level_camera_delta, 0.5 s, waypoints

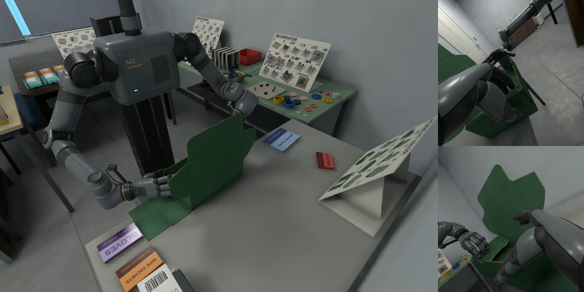R -190 570 572, 68 15 72, 72 -32 -62, 96, tips 12 -14 121, 31 124 114, 6 129 119, -22 142 100. L -24 588 729, -19 97 -18, 72 26 65, 44, tips 17 -17 124, 26 -77 124, 6 -77 125, -15 -77 121. Base. Camera 1458, -2 62 78, 100 4 0

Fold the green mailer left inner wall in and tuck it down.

R501501500500500500500t501505502i500501500m500499500r500499501 L495522496521500478499t500501501i500501501m500502500r500500500 B500500500
